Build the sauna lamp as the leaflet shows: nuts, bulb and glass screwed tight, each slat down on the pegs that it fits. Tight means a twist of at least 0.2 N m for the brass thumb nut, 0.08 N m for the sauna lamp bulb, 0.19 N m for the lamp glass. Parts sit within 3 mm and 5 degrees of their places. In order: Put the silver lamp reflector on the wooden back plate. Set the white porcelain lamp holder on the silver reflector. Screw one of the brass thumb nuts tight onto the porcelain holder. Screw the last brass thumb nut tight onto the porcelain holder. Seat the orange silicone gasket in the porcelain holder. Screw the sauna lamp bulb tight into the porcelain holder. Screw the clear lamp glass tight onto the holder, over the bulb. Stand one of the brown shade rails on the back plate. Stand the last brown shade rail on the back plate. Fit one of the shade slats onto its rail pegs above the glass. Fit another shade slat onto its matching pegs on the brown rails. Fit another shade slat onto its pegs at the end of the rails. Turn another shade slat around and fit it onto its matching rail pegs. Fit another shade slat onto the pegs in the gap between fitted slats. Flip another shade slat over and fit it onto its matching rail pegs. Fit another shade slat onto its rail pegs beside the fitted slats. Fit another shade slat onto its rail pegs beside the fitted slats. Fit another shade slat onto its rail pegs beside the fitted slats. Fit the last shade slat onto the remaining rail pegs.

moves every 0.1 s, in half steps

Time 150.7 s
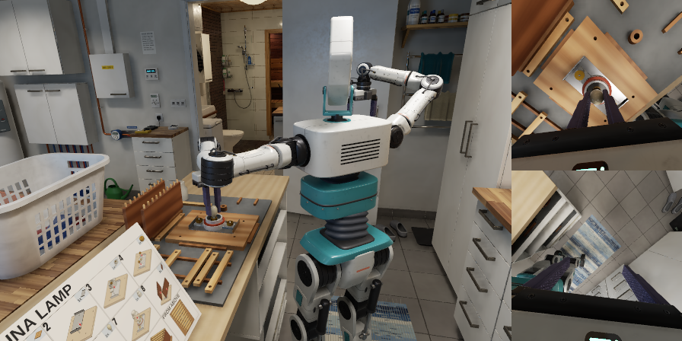C519 R625581652500600500591500541128e682533606 L452637534500600500585500553030e468567461

L500500500500538500500
hold
hold
L500500500500500500512
hold
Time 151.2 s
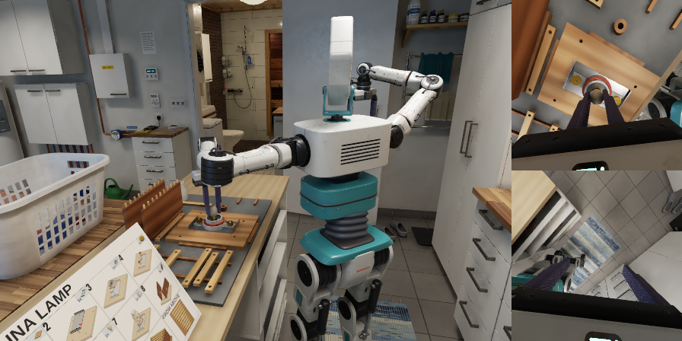C519 R625581652500600500591500541128e682533606 L452637534500600500592500538030e468567461

hold
hold
L500500500500492500500
L500500500500454500500e498504501
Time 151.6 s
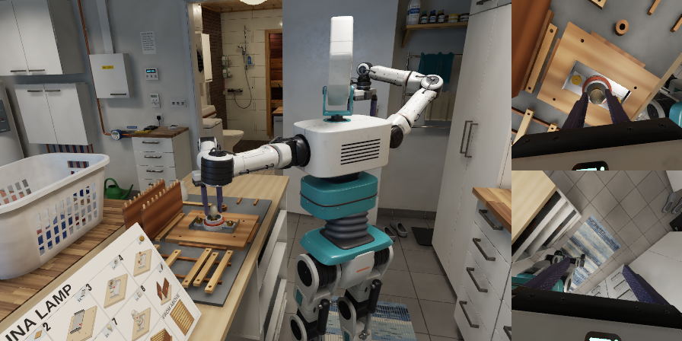C519 R625581652500600500591500541128e682533606 L452637534500600500589500545042e468567461

L500500500500414500500
L500500500500396500500
L500500500500392500500e500498500
L500500500500392500500
